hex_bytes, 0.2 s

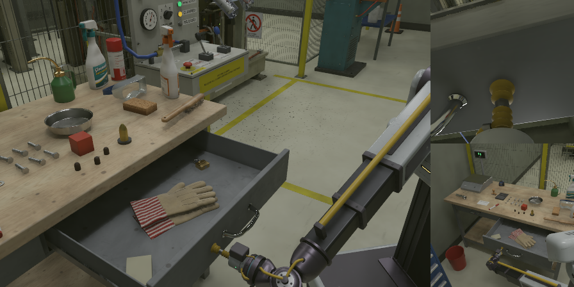R -7 655 648, -82 -1 57, -57 0 -82, 40. Camera 1448, 0 49 87, 100 0 0

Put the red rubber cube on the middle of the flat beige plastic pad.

7F37FC7DC801814803000
